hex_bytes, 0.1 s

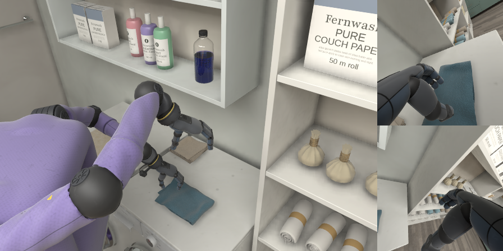R -20 552 701, 0 100 0, 100 0 4, 83, tips 17 -11 104, 26 92 107, 7 92 107. L -123 954 944, 1 100 -2, -100 1 3, 50, tips 17 -7 105, 26 -73 107, 7 -73 107. Camera 1062, -3 57 82, 100 5 0

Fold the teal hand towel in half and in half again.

8008008008008008000008008008008008008008008008007BA87E80180A80171B659800800800800800800800800800
